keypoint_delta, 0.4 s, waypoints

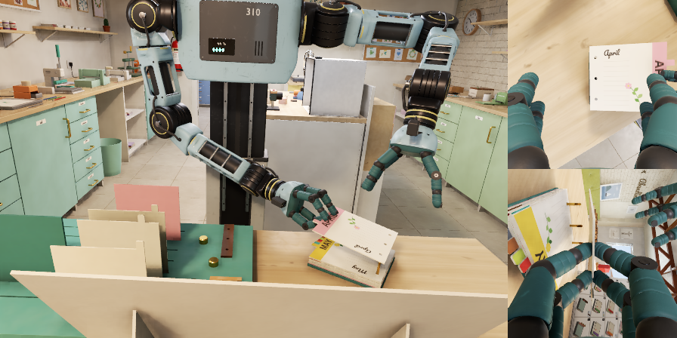R 181 354 702, 74 11 -66, 9 -99 -5, 0, tips 19 -5 130, 19 6 130, -19 6 130, -19 -5 130. L 306 261 637, -23 91 -36, -84 0 54, 112, tips 18 66 131, 19 -66 131, -19 -66 131, -19 66 131. Base. Camera 441, 1 33 94, 100 -4 0

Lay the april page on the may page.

R501504499500502500500502500t501518490i499468477m499467475r500532477 L500500500t500500500i500500500m500500500r500500500 B500500500
